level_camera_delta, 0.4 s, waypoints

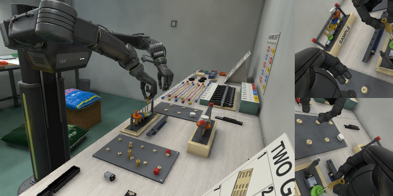R 17 267 792, 0 100 -1, 100 0 5, 5, tips 13 31 105, 20 49 105, 5 47 106, -8 34 50, -18 34 45. L 91 257 912, 0 100 0, -52 1 85, 18, tips 13 -24 104, 20 -55 106, 5 -55 105, -8 -34 55, -18 -33 50. Base. Camera 377, 2 33 95, 100 -6 0

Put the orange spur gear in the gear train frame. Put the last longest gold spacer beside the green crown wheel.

R501504502500500500495t501505499i499497499m500498499r500500501l500500500 L500500500t500500500i500500500m500500500r500500500l500500500 B500500500
